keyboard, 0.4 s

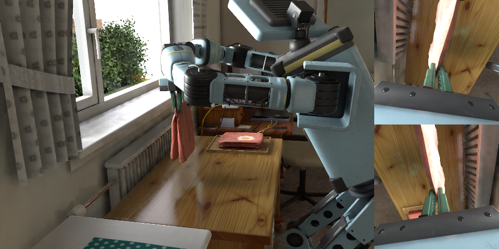R -16 294 1509, 0 100 -1, -97 0 23, 7. L -51 292 1379, 1 100 2, 97 -1 -25, 7. Base. Camera 586, -1 25 97, 100 5 0

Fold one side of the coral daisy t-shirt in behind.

R> x2 L> x2 B 3 15 0.0
